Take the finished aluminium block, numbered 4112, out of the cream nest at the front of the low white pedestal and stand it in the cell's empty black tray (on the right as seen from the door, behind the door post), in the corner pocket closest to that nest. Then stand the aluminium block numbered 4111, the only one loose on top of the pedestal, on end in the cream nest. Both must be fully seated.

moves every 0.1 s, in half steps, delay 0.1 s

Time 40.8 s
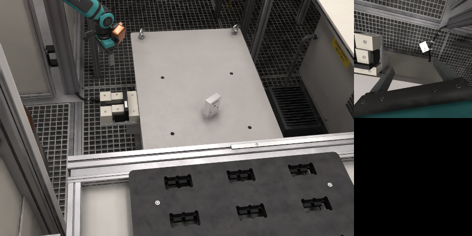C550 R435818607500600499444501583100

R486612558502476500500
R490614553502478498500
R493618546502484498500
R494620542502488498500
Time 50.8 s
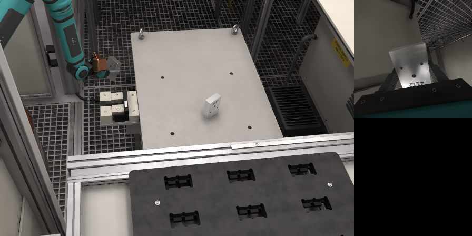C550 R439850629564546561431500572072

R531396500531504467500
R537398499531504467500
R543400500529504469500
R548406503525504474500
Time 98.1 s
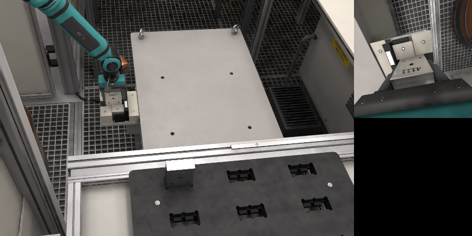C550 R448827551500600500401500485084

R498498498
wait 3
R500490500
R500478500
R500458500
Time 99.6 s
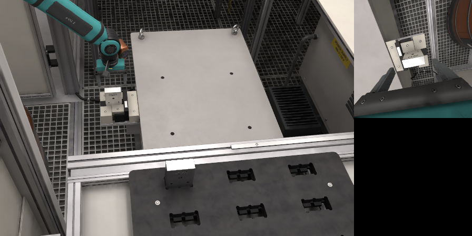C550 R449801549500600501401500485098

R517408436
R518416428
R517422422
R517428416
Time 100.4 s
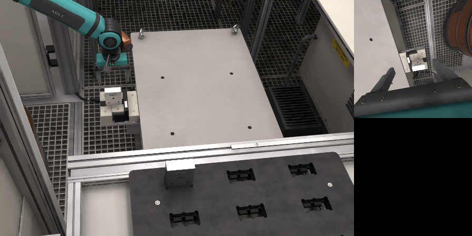C550 R454775525500600501401500485098

R509480465
R504490480498500500500
hold
R498496498
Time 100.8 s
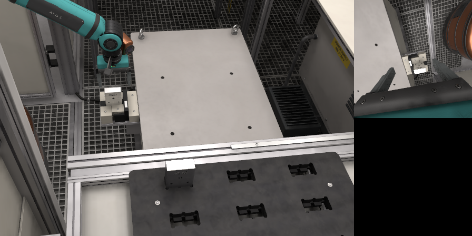C550 R456771518500600501401500485098

hold
hold
hold
hold
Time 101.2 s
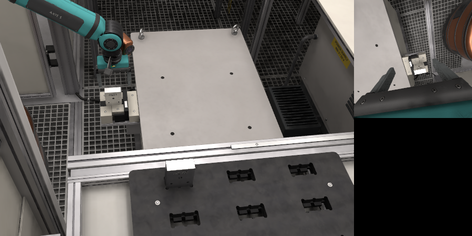C550 R456771517500600500401500485098

hold
hold
hold
hold
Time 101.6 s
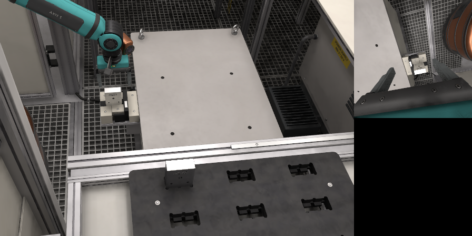C550 R456771518500600500401500485098

done
